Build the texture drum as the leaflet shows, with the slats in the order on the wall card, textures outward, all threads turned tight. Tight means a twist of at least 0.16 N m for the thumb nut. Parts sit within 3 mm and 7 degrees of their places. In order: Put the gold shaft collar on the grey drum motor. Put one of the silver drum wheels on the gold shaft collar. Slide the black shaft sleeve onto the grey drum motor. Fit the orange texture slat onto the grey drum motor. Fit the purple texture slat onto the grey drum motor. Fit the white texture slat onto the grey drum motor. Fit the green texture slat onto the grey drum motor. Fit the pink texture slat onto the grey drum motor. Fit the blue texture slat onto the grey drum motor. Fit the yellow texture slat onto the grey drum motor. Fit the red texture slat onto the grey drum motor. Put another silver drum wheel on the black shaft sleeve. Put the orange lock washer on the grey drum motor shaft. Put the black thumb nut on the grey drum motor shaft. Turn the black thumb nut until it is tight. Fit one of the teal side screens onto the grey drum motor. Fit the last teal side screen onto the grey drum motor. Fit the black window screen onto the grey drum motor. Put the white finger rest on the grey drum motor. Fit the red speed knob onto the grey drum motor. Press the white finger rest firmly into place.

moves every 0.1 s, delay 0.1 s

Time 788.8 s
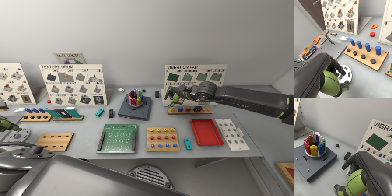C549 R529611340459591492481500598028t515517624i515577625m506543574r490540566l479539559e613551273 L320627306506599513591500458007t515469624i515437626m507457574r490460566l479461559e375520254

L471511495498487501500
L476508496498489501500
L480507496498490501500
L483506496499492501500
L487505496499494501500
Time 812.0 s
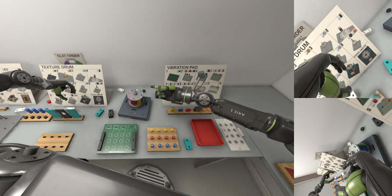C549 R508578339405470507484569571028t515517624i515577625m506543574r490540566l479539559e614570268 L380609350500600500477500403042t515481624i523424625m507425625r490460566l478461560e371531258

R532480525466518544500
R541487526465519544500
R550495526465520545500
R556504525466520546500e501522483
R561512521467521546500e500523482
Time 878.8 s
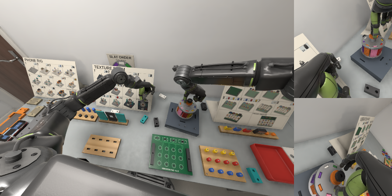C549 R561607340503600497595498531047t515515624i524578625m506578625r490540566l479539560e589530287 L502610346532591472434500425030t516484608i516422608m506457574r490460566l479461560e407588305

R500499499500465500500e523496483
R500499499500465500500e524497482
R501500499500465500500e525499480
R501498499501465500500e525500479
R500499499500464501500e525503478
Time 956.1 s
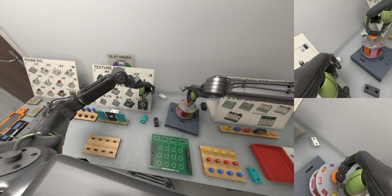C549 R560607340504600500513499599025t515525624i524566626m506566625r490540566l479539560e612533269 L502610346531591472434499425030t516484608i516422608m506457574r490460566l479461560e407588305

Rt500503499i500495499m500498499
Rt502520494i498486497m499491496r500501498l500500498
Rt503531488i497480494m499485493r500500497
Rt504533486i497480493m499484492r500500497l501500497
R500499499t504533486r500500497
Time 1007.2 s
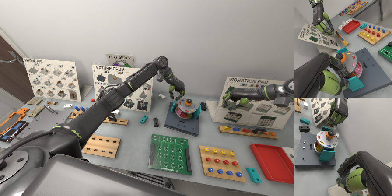C549 R605604326493600495438500578009t516535625i523559626m506558625r490540566l479539560e630558236 L540610347503599486403507525009t515465624i524441625m506441625r490459563l479461558e458582319

L476494493503499500500t500507500i500493500m500493500r500500502
L467495492504499500500t500519500i500482500m500482500
L460496491505499500500t500528500i500473500m500472500r500501501
L457497491506498500500i500478500
L456496490506498500500t500513500
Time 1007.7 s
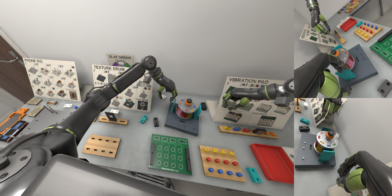C549 R605604326493600495438500578009t516535625i523559626m506558625r490540566l479539560e630558236 L523607344503600494403505523053t515487625i524419625m506418626r490460566l479461559e442585319

L457496490506499500500
L457497491506499500500
L456498491505499501500
L455498490505499501500
L454498489505499500500
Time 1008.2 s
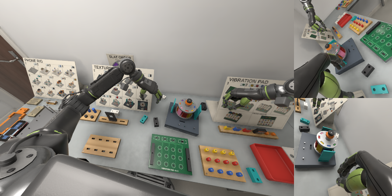C549 R605604326493600495438500578009t516535625i523559626m506558625r490540566l479539560e630558237 L500605339503600506402502521069t515495625i524412625m506412625r490460566l479461559e418588312

L454498489505499500500
L454498489505499500500
L455500490505498500500
L456502491504498500500
L456503492504499500500
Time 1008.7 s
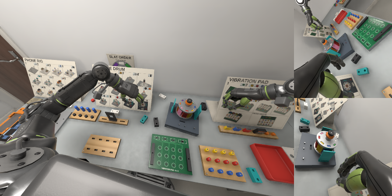C549 R605604326493600495438500578009t516535625i523559626m506558625r490540566l479539560e630558237 L476605334503599516402500518069t515495625i524412625m506412625r490460566l479461559e395584298

L457503492504499499500
L458504492504498499500
L457504492503498500500
L458503493503499500500
L466503495503499499500
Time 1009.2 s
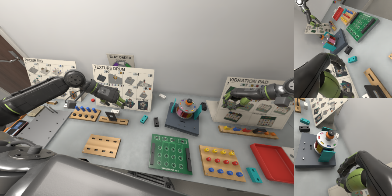C549 R605603326493600495438500578009t516535625i523559626m506558625r490540566l479539560e630558237 L453607330504597523401500515069t515495625i524412625m506412625r490460566l479461559e375566277

L474504496503499500500e495443484
L483508498502499500500e499470491
L489512499
L493516498
L497513498
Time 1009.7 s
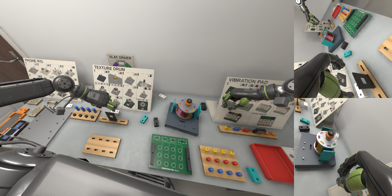C549 R605604326493600495438500578009t516535625i523559626m506558625r490540566l479539560e630559237 L442613329504596527401500514069t515495625i524412625m506412625r490460566l479461559e371543268

L500508498
hold
L500499499
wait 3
L500499499
L501499499
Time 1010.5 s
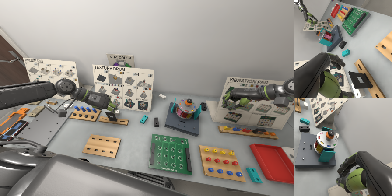C549 R605604326493600495438500578009t516535625i523559626m506558625r490540566l479539560e630559237 L442616329504596527401500514069t515495625i524412625m506412625r490460566l479461559e371544269

hold
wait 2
Li499499500m500501500
Lt500504500i497495501m499511498
Lt500510500i494489500m499533481
Lt500514499i493486499m500540463
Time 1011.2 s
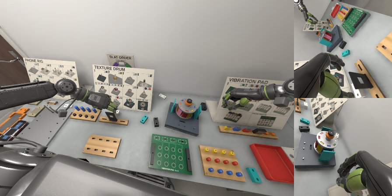C549 R605604326493600495438500578009t516535625i523559626m506558625r490540566l479539560e630559237 L442616329504596527401500514069t515498625i522408626m505419623r490460566l479461559e371545269

Lt500512498i494489498m501530459
Lm501512473
hold
Lm500501494
Lm500500496
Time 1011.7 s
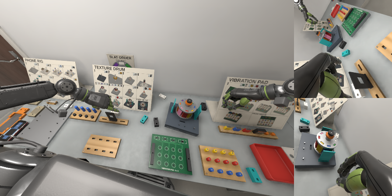C549 R605604326493600495438500578009t516535625i523559626m506558625r490540566l479539560e630559237 L442616329504596527401500514071t515512623i515394624m506457578r490460566l479461559e371545269

hold
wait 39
L500500499t500499501i500501501
L500503499t500482502i500511502
L499507499t500483502
L499508499i500514501
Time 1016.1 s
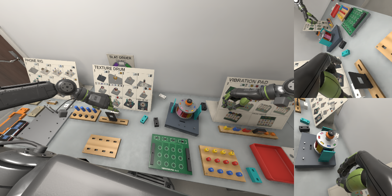C549 R605604326493600495438500578009t516535625i523559626m506558625r490540566l479539560e630559237 L442617329504596527401500514065t515507624i515398625m506457575r490460566l479461559e371545269

L500507499t500501500i500505501m500500499
L500507500501500500500t500495500i500509500m500500497r500499498l500500499
L499507500t500501500i500498500m500499500r500500501l500500501
L499508500t500495500i500503500m500500499r501500500l501500500
L499508500t500500499i500500499m500500501r500500501l500500501
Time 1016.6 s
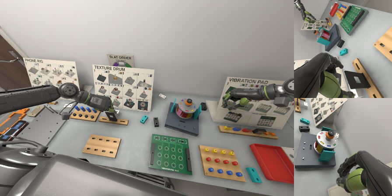C549 R605604326493600495438500578009t516535625i523559626m506558625r490540566l479539560e630559237 L442621330504596527401500514044t515494625i515412626m506457573r490460565l479461559e371548270

L500508500t500498500i500504500l500500499
L500507499t501492500i501509500m500500498r500500497l500500498
L500504499t500501500i500499500m500500501r500500501l500500501
Lr500500501l500500501
hold
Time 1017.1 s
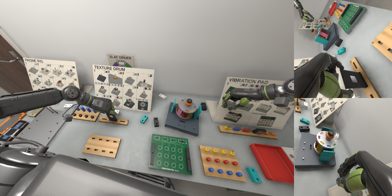C549 R605604326493600495438500578009t516535625i523559626m506558625r490540566l479539560e630559237 L442626330504596527401500514037t515489625i516418626m506457573r490460564l479461558e371551270

L499499499
hold
hold
Lt500496500i500504500
hold
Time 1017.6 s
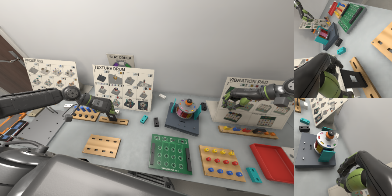C549 R605604326493600495438500578009t516535625i523559626m506558625r490540566l479539560e630559237 L441626330504596527401500514044t515494625i515413626m506457575r490460566l479461560e371551270

Lt500496500i500504500
Lt500497500i500504500
Lt500497500i500504500
Lt500497500i500504500
Lt500497500i500505500
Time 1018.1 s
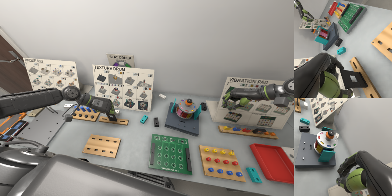C549 R605604326493600495438500578009t516535625i523559626m506558625r490540566l479539560e630559237 L441626330504596527401500514035t515488625i515419626m506457575r490460566l479461560e371551270

Lt500497500i500505500
Lt500498500i500503500
Lt501492499i501507499m500500498r500500498l500500498
Lt501486498i501513498m500500497r500500497
Lt501486498i501514498m500500497r500500497l501500497
Lt501484498i501516497m500500497r500500497
Lm500500497r500500497l501499498
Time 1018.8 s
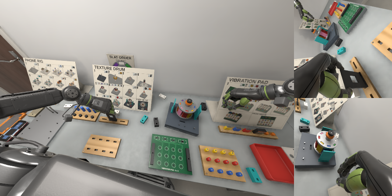C549 R605604326493600495438500578009t516535625i523559626m506558625r490540566l479539560e630559237 L441626330504596527401500514031t515486624i515422625m506457572r490460563l479461557e371551270

Lm500500497r500500497l500500498
Li502515498m501500497r500500497l500500498
hold
Lm500500497r500499497l500499498
L500497499
L500494499m500500497l500499498
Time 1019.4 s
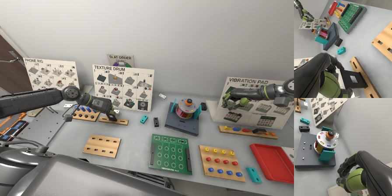C549 R605604326493600495438500578009t516535625i523559626m506558625r490540566l479539560e630559237 L441626330504596527401500514032t515486624i515422625m507456567r490460559l479460554e371551270

L500493499
L500493499m500499498r500499499l500499499
L500494499
L500494499
L500492499r499498499
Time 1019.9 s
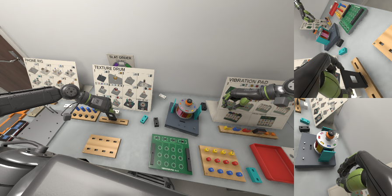C549 R605604326493600495438500578009t516535625i523559626m506558625r490540566l479539560e630559237 L442623330504596527401500514032t515486624i515422625m506456563r490458556l478458551e371549270

L499490499
L499489499
L500490499
L500493499
hold
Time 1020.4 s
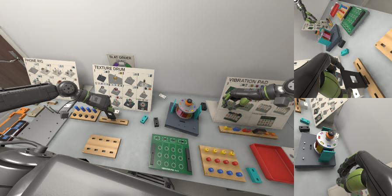C549 R605604326493600495438500578009t516535625i523559626m506558625r490540566l479539560e630559237 L441618330504596527401500514032t515486624i515422625m506455563r490457556l478458551e371546269

hold
hold
L505493500
L511487500
L516485499
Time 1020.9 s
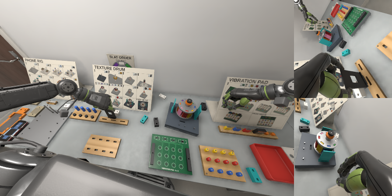C549 R605604326493600495438500578009t516535625i523559626m506558625r490540566l479539560e630559237 L443616330504596527401500514032t515486624i515422625m506455563r490457556l478458551e371546269

L518485498
L519488498
L521492497500501500500
L527494497
L534495497500502500500
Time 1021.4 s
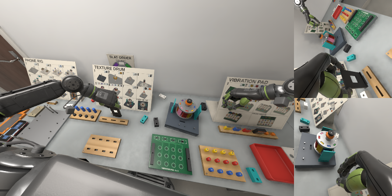C549 R605604326493600495438500578009t516535625i523559626m506558625r490540566l479539560e630559237 L454610330504596527401500515032t515486624i515422625m506455563r490457556l478458551e372558273

L539496498500502500500
L541495498500503500500
L541495496
L542496494501502500500
L540495495501503500500
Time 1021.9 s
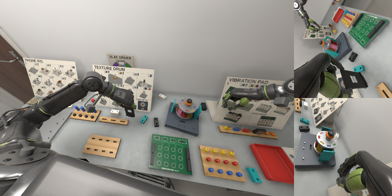C549 R605604326493600495438500578009t516535625i523559626m506558625r490540566l479539560e630559237 L476608328505596527402500519032t515486624i515422625m506455563r490457556l478458551e385581288

L539494496500503500500
L541494496500503500500
L541496496
L541497495500502499500
L541497495500503499500
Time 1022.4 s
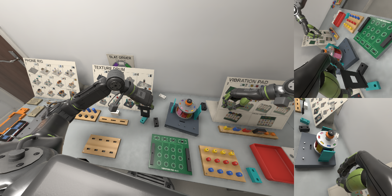C549 R605604326493600495438500578009t516535625i523559626m506558625r490540566l479539560e630559237 L498606327506596527403499524032t515486624i515422625m506455563r490457556l478458551e405590303

L538497495
L535498496500502500500
L532499496500502500500
L533499496500502499500
L533499497500502499500
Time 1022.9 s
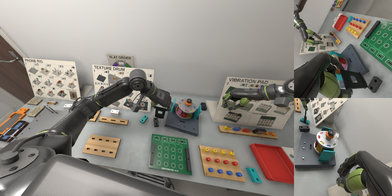C549 R605604326493600495438500578009t516535625i523559626m506558625r490540566l479539560e630559237 L519606325507596526404499528032t515486624i515422625m506455563r490457556l478458551e426593312

L533501497
L534501497501502499500
L534502496
L532501496500502500500
L529501496
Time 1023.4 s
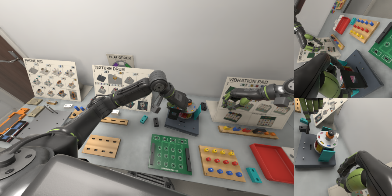C549 R605604326493600495438500578009t516535625i523559626m506558625r490540566l479539560e630558237 L538607323508596526405499531032t515486624i515422625m506455563r490457556l478458551e443593315

L523502497
L516503498501501499500
L511504499
L509505500
L509506501
